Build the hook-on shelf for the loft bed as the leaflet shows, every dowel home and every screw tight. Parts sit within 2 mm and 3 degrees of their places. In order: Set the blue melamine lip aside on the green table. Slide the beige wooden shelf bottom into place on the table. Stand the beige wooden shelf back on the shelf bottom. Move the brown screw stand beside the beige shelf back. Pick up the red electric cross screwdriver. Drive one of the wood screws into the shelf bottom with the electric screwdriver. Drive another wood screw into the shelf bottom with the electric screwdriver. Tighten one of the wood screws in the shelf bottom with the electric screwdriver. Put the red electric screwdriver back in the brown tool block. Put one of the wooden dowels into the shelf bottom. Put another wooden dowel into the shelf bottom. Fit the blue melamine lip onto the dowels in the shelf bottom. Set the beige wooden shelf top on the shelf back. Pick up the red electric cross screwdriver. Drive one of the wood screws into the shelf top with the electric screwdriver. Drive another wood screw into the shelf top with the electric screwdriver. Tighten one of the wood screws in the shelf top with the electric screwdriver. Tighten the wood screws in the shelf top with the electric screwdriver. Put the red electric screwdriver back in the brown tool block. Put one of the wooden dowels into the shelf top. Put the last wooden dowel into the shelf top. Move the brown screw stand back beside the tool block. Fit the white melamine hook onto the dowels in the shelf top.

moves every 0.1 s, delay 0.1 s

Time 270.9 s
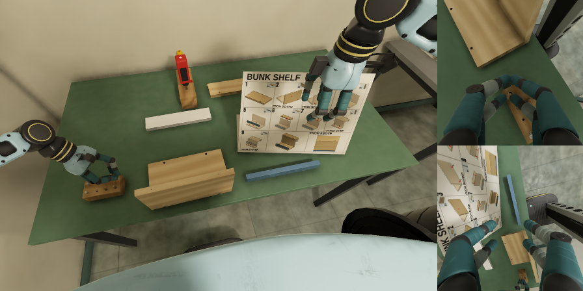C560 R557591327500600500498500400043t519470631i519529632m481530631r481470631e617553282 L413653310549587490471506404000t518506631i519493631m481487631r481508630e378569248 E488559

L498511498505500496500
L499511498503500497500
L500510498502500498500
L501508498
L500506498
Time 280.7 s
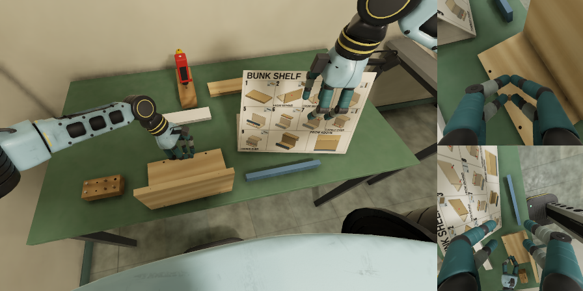C560 R557589326500600500498500400043t519470631i519529632m481530631r481470631e616552282 L476650330546588486471500404000t518507631i519493630m481489631r481510631e406575281 E488559

L536512520
L518515513502499499500
L507514506
hold
L499504499
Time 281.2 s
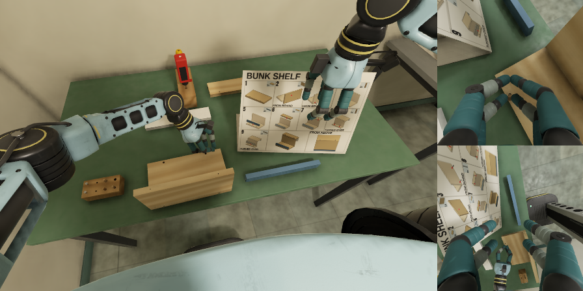C560 R557590326500600500498500400043t519470631i519529632m481530631r481470631e616552282 L491655337547587487471502404000t519507631i519493630m481489631r481509631e422579286 E488559

hold
hold
hold
hold
hold
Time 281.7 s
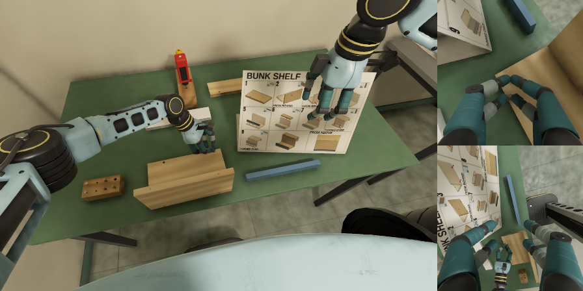C560 R557590326500600500498500400043t519470631i519529632m481530631r481470631e616552282 L491656338548587488471503404000t519507631i519493630m481489631r481509631e423580286 E488559

hold
L498499499
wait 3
L499501498
L499503498
L499505498501500500500
